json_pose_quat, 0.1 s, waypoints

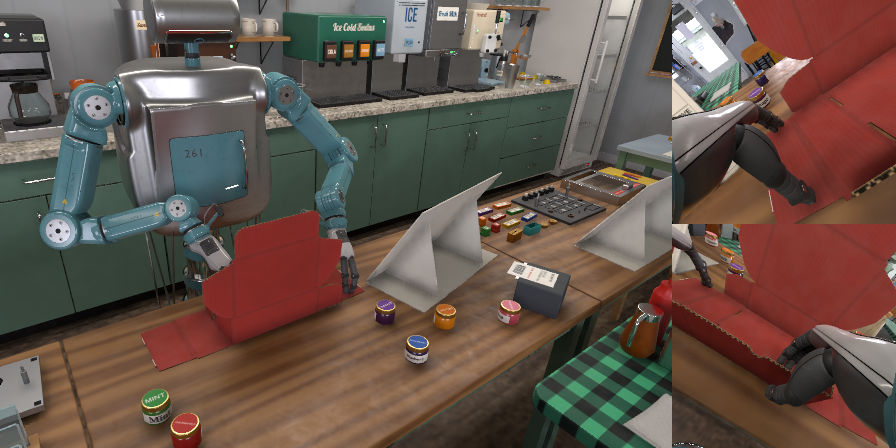R 331 -43 49, 1 26 -97, 100 4 2, 36, tips 15 21 124, 21 72 125, 4 72 125. L 401 227 16, 5 -21 -98, -100 -3 -5, 96, tips 15 12 122, 22 -106 124, 4 -107 125. Base. Camera 1282 -382 706, -74 51 -44, 55 83 4
{"right": {"position": [0.331, -0.043, 0.049], "rotation": [0.087, -0.685, -0.717, -0.096], "gripper": 0.036, "thumb": [0.015, 0.021, 0.124], "index": [0.021, 0.072, 0.125], "middle": [0.004, 0.072, 0.125]}, "left": {"position": [0.401, 0.227, 0.016], "rotation": [0.056, 0.713, -0.693, 0.092], "gripper": 0.096, "thumb": [0.015, 0.012, 0.122], "index": [0.022, -0.106, 0.124], "middle": [0.004, -0.107, 0.125]}, "base": [0.000, 0.000, 0.000]}

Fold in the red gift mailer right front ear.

{"right": {"position": [0.331, -0.042, 0.049], "rotation": [0.086, -0.683, -0.719, -0.094], "gripper": 0.018, "thumb": [0.015, 0.029, 0.124], "index": [0.021, 0.061, 0.125], "middle": [0.004, 0.061, 0.125]}, "left": {"position": [0.398, 0.228, 0.002], "rotation": [0.061, 0.713, -0.693, 0.085], "gripper": 0.088, "thumb": [0.013, 0.006, 0.123], "index": [0.021, -0.106, 0.125], "middle": [0.003, -0.104, 0.126]}}
